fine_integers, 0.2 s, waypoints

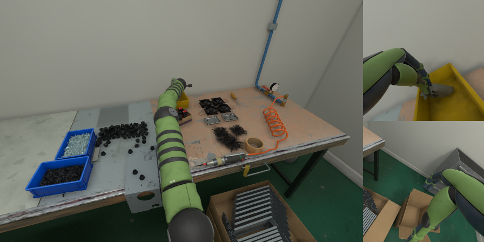R 561 42 1074, 0 0 -100, 100 0 0, 118, tips 15 -28 141, 23 110 144, 6 110 144. L 238 1169 854, -1 48 -88, 3 -88 -48, 1, tips 13 -27 146, 24 -42 144, 6 -44 143. Camera -5 87 1413, 21 77 -60, 96 -27 0
56118,4244,107448,-22200,-22216,42,11810,1507,-2774,14082,2315,11015,14384,617,11043,14375,23793,116912,85395,-26372,-384,102,110,1327,-2664,14648,2396,-4189,14423,599,-4360,14333

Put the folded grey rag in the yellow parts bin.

56100,4258,107461,-22201,-22217,19,11810,1507,-2774,14083,2316,11015,14384,617,11042,14376,23888,115038,83482,-26934,-392,90,0,1562,-3740,14645,2117,-3578,14151,627,-4141,14232
